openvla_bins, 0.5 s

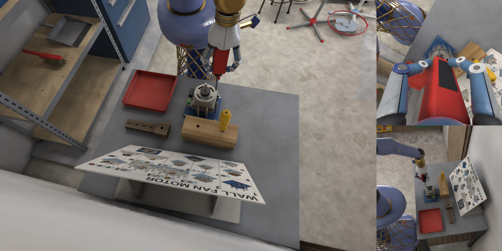R 100 -192 608, 4 45 89, -11 89 -44, 39, tips 0 -24 145, 24 14 145, -27 17 145. Base. Camera 688, -5 -43 -90

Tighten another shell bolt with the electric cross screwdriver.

128 130 134 128 128 128 44 128 127 128 128 129 129 128 128 128 128 128 128
